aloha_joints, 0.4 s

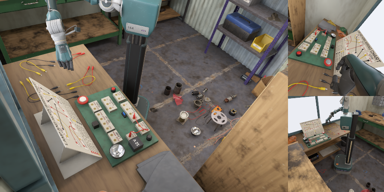R joints 27 101 -45 127 100 -33 -6, 387 -276 971, -7 13 -99, 85 52 1, 8, tips 18 31 106, 18 63 107, 6 44 74, -10 40 66, -21 39 60. Torso joints 722. Base. Camera 1211 182 1791, -67 -3 -74, -19 97 14
[0.473, 1.759, -0.793, 2.216, 1.739, -0.575, -0.108, 0.08, 0.018, 0.031, 0.106, 0.018, 0.063, 0.107, 0.006, 0.044, 0.074, -0.010, 0.040, 0.066, -0.021, 0.039, 0.060, 0.722, 0.000, 0.000, 0.000]

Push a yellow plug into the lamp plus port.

[0.716, 1.927, -1.259, 2.075, 2.288, -0.423, -0.594, 0.09, 0.018, 0.030, 0.106, 0.018, 0.063, 0.107, 0.006, 0.044, 0.074, -0.010, 0.040, 0.066, -0.021, 0.039, 0.060, 0.725, 0.000, 0.000, 0.000]
